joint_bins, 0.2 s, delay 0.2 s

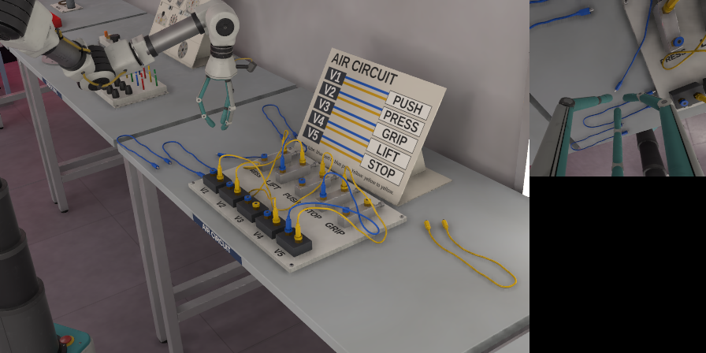R joints 48 -12 51 88 -39 -116 128, 492 -409 102, 0 14 -99, -100 -2 0, 24, tips 0 -18 200, 16 9 200, -16 9 200. Torso joints 519. Base. Camera -1042 -1351 902, 78 41 -48, 43 -90 -7

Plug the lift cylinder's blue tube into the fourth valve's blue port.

124 128 132 123 132 137 132 0 128 132 126 123 125 126 134 125 126 128 128 128 128
